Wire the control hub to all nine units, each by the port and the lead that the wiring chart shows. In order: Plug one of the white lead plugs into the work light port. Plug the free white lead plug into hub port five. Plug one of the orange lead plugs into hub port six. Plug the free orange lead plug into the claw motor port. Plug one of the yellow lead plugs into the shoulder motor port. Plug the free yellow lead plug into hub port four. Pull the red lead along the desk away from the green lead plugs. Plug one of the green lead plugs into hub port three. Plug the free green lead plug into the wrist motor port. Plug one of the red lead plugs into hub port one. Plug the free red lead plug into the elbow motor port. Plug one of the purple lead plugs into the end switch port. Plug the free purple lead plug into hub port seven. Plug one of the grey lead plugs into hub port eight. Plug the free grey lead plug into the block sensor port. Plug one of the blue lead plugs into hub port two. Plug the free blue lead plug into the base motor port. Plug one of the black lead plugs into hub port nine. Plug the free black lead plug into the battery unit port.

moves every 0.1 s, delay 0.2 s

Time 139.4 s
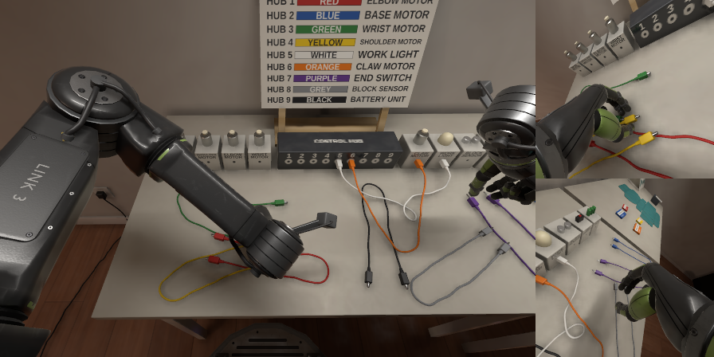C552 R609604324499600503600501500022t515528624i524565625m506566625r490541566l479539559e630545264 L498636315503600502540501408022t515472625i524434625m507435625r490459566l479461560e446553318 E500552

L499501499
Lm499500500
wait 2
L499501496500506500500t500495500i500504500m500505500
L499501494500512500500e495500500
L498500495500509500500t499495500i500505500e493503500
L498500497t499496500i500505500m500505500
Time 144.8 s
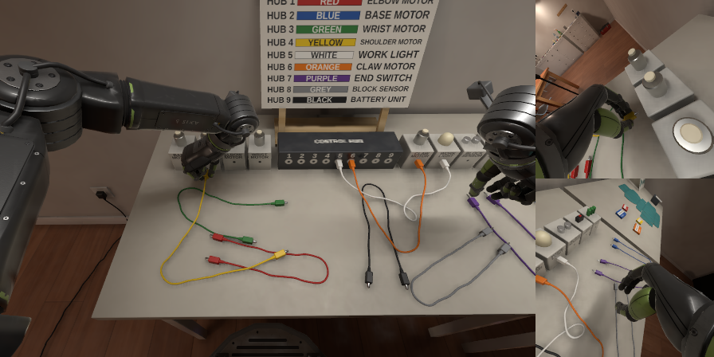C552 R609604324499600503600501500022t515528624i524565625m506566625r490541566l479539559e631545264 L461628356499600502600500505007t516464624i523441626m506442625r490457556l478458550e431548316 E500552

L498499507
L499500508500501500500
L499500507
L499499504
L499498503
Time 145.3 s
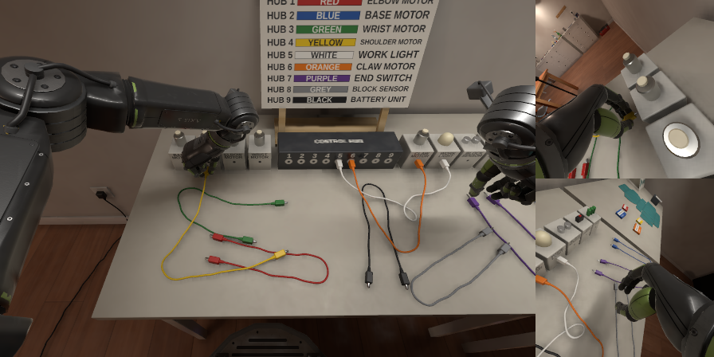C552 R609604324499600503600501500022t515528624i524565625m506566625r490541566l479539559e631545264 L460629359499600502600501503007t516464624i523441626m506442625r490457556l478458550e433549316 E500552

L499499502
L500499501
L500499501
L499499502
L499499502
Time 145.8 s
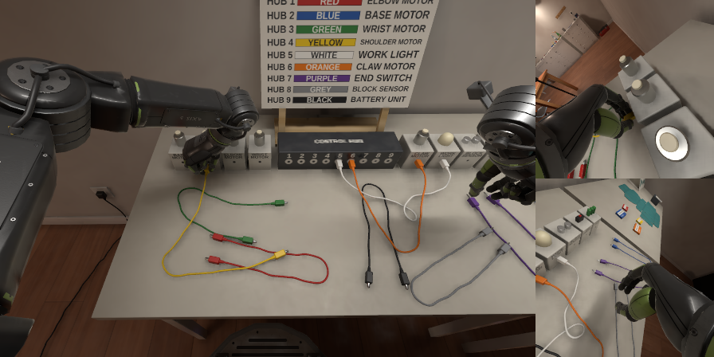C552 R609604324499600503600501500022t515528624i524565625m506566625r490541566l479539559e631545264 L460629361499600502600501503007t516464624i523441626m506442625r490457556l478458550e434549317 E500552

hold
L499499501t503477491i498512496m499512495
Lt503474489i498513495m499513494
Lt504472487i498514494m499514493
hold
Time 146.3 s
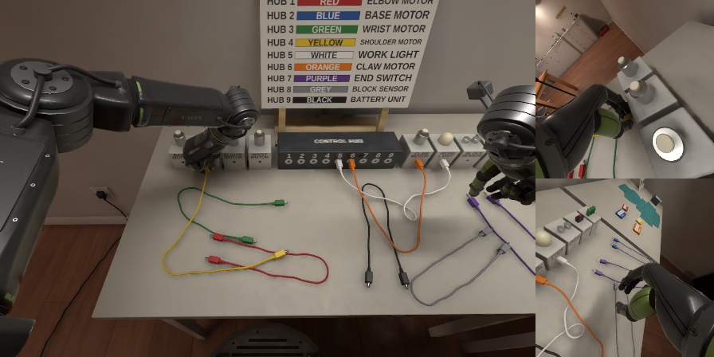C552 R609604324499600504600501500022t515528624i524565625m506566625r490541566l479539559e631545264 L460629362499600502600501503007t516464624i523442626m506442625r490457556l478458550e434549317 E500552

hold
L499499502t503473488
L499498503500500500500
L499498504499500500500
L500499505
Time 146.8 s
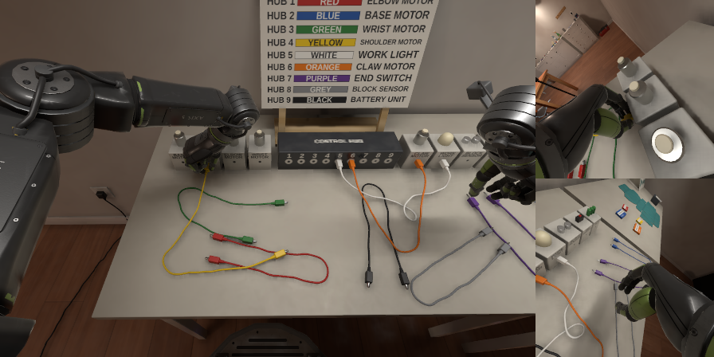C552 R609604324499600504600501500022t515528624i524565625m506566625r490541566l479539559e631545264 L460628362499600501600501503006t516463624i524442625m506442625r490457556l478458550e434550317 E500552

L500499506
L500499506
L500499506
L500498507
L500498508
